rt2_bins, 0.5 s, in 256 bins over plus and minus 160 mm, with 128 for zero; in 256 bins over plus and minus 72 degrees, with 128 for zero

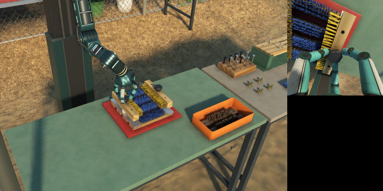R 453 23 127, 0 -1 -100, -24 -97 1, 40, tips 0 -29 152, 24 14 152, -24 14 152. Base. Camera 1438 -613 1044, -63 48 -61, 58 81 4

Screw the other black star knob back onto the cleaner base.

0 128 128 128 129 128 178 223 128 139 124 116 121 122 141 120 122 128 128 128
